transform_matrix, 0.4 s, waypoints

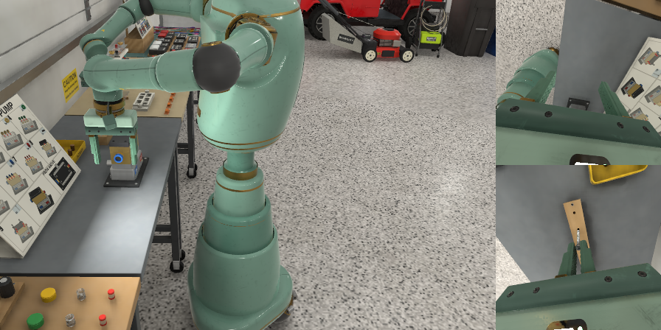R 466 -270 986, -1 0 -100, 98 -21 -1, 9. L 398 328 1070, 0 0 -100, 98 -21 0, 77. Base. Camera 331 1276 1567, -24 -84 -49, -97 25 4
right matrix: 0.211 0.978 -0.010 0.466 0.978 -0.211 0.001 -0.270 -0.001 -0.010 -1.000 0.986; gripper: 0.009
left matrix: 0.207 0.978 0.002 0.398 0.978 -0.207 0.000 0.328 0.000 0.002 -1.000 1.070; gripper: 0.077
base: 0.000 0.000 0.000

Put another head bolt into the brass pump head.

right matrix: 0.105 0.994 -0.011 0.466 0.995 -0.105 -0.001 -0.267 -0.002 -0.011 -1.000 1.030; gripper: 0.000
left matrix: 0.207 0.978 0.004 0.398 0.978 -0.207 0.000 0.328 0.000 0.004 -1.000 1.070
